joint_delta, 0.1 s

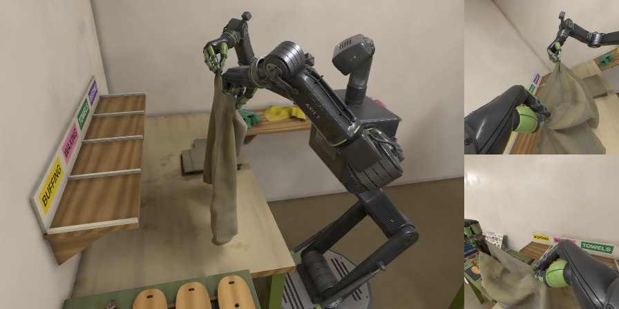R joints 101 50 -47 97 99 -72 55, 473 -134 521, 6 73 -68, 95 16 26, 0, tips 15 39 126, 24 49 125, 7 52 128, -10 43 56, -22 42 51. L joints 121 47 -73 73 130 -80 -23, 477 178 523, 15 -33 -93, -38 85 -36, 0, tips 14 -42 124, 24 -48 125, 6 -49 125, -10 -43 56, -22 -42 51. Torso joints 382. Base. Camera 659 944 844, -18 -83 -52, -98 21 1

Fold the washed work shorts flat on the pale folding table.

R500502501498501496497501t506543476i493481490m496476485r500500500l500500500 L500505500503498504503500t506461477i492519490m498519488r500500500l501501500
